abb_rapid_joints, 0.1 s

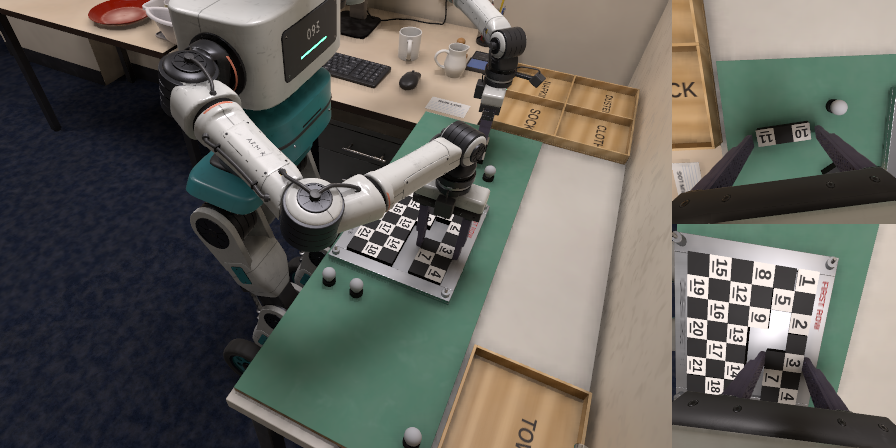R joints 75 23 -83 90 -104 90 -24, 474 -82 42, 0 0 -100, 100 -1 0, 67. L joints 85 58 -97 101 -94 79 48, 458 305 47, 0 -1 -100, 10 -100 1, 112. Torso joints 356. Base. Camera 586 -760 788, -32 62 -72, 89 45 -1
T_ROB_R: MoveAbsJ [74.5,23.4,-83.5,89.7,-104.1,90.4,-24.0], vmax, fine, tool0;
T_ROB_R: g_MoveTo 66.8;
T_ROB_L: MoveAbsJ [84.9,58.2,-96.8,100.6,-94.2,79.2,48.5], vmax, fine, tool0;
T_ROB_L: g_MoveTo 112.4;
Set_torso [356.0];
Set_base [0.0,0.0,0.0];

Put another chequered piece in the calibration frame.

T_ROB_R: MoveAbsJ [74.5,23.4,-83.5,89.7,-104.1,90.5,-24.1], vmax, fine, tool0;
T_ROB_R: g_MoveTo 81.8;
Set_base [-0.1,0.0,0.0];
